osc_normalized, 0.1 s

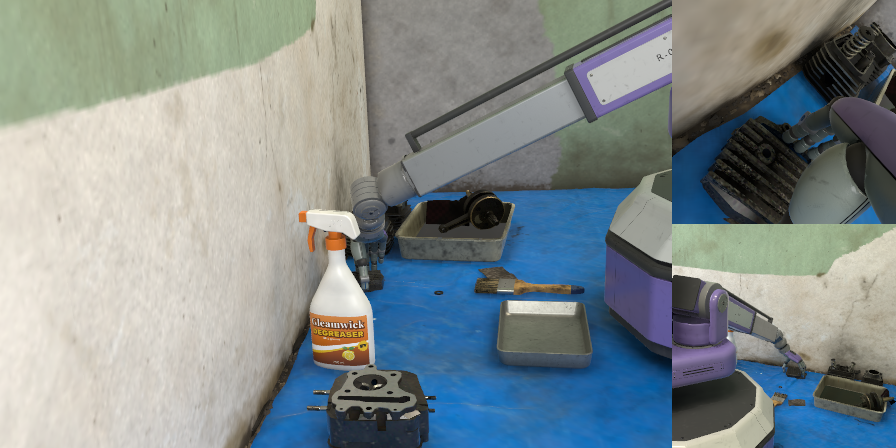R 710 372 25, 0 0 -100, 83 -55 0, 87, tips 14 -4 122, 21 97 121, 4 98 123, -13 99 119, -28 97 101. Camera -545 1281 591, 80 -54 -28, -58 -82 -7

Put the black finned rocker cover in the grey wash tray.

[0.001, -0.001, -0.008, 0.000, 0.000, 0.000, -0.87, 0.000, 0.000, 0.000, 0.000, 0.000, 0.000, 0.000, 0.000, 0.000, 0.000, 0.000, 0.000, 0.000, 0.000, 0.000]
